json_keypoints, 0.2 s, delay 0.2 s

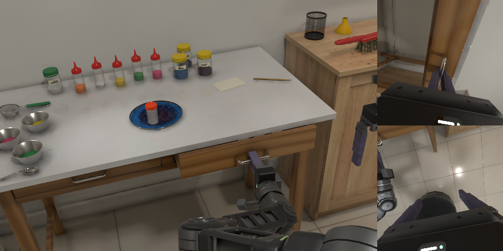R 469 -177 817, 0 0 -100, 0 -100 0, 110. L 711 53 690, 99 -13 0, 0 0 100, 10. Camera -172 448 1453, 81 -19 -55, -27 -96 -7
{"right": {"points": [469.1, -176.6, 936.8, 468.8, -111.7, 816.8, 468.7, -241.7, 816.8]}, "left": {"points": [592.0, 69.3, 690.4, 710.9, 53.1, 704.8, 710.8, 53.2, 675.1]}}

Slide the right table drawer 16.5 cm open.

{"right": {"points": [468.8, -176.8, 936.8, 468.7, -111.8, 816.8, 468.6, -241.8, 816.8]}, "left": {"points": [569.8, 68.9, 690.0, 688.7, 52.5, 700.0, 688.7, 52.5, 680.0]}}
